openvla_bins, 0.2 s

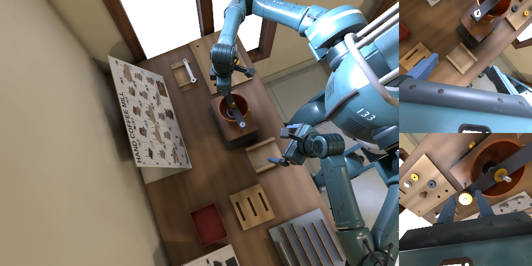R 88 -163 1146, 10 31 95, -2 95 -31, 42. L 257 35 1023, -33 1 94, 55 -81 21, 110. Base. Camera 1241, -9 -30 -95

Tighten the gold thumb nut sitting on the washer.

128 128 128 124 112 79 100 128 128 128 128 128 128 255 128 128 128
